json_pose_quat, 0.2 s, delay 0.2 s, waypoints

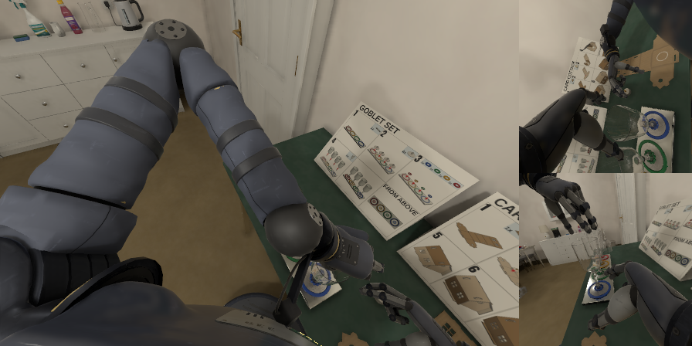R 225 -215 115, -19 78 -59, 88 40 24, 92, tips 15 -7 124, 24 101 126, 6 100 126, -10 40 66, -21 39 59. L 279 -89 244, 31 -2 -95, -1 100 -2, 96, tips 15 11 123, 24 -104 125, 6 -105 125, -10 -41 64, -22 -40 58. Base. Head 20 51. Camera 121 26 669, 59 21 -78, 34 -94 0
{"right": {"position": [0.225, -0.215, 0.115], "rotation": [0.310, -0.436, -0.778, -0.330], "gripper": 0.092, "thumb": [0.015, -0.007, 0.124], "index": [0.024, 0.101, 0.126], "middle": [0.006, 0.100, 0.126], "ring": [-0.010, 0.040, 0.066], "little": [-0.021, 0.039, 0.059]}, "left": {"position": [0.279, -0.089, 0.244], "rotation": [0.158, -0.007, 0.987, -0.011], "gripper": 0.096, "thumb": [0.015, 0.011, 0.123], "index": [0.024, -0.104, 0.125], "middle": [0.006, -0.105, 0.125], "ring": [-0.010, -0.041, 0.064], "little": [-0.022, -0.040, 0.058]}, "base": [0.000, 0.000, 0.000], "head": [0.350, 0.897]}

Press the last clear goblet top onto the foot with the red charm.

{"right": {"position": [0.228, -0.220, 0.123], "rotation": [0.314, -0.438, -0.773, -0.334], "index": [0.023, 0.100, 0.126]}, "left": {"position": [0.286, -0.082, 0.248], "rotation": [0.157, -0.008, 0.988, -0.011], "gripper": 0.093, "thumb": [0.015, 0.007, 0.124], "index": [0.024, -0.101, 0.126], "middle": [0.006, -0.103, 0.125], "ring": [-0.010, -0.040, 0.067], "little": [-0.021, -0.039, 0.059]}, "head": [0.347, 0.897]}
